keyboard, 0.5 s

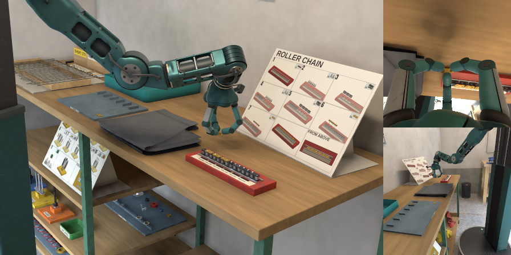R 93 493 1360, 0 100 1, 30 1 -95, 15, tips 0 -15 136, 13 8 136, -15 8 137. Base. Camera 551, 1 33 94, 100 -3 0

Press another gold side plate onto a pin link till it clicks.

> d25 f3 s115 e7 x15 middle 0 0 -1
